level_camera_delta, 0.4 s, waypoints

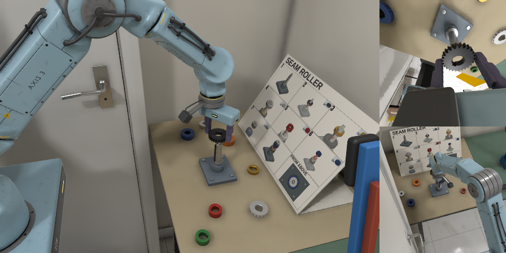R 57 514 679, 0 100 0, 81 0 -59, 55. Base. Camera 668, 0 60 80, 100 0 0

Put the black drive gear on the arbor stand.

R506502503500496499490 B500500500
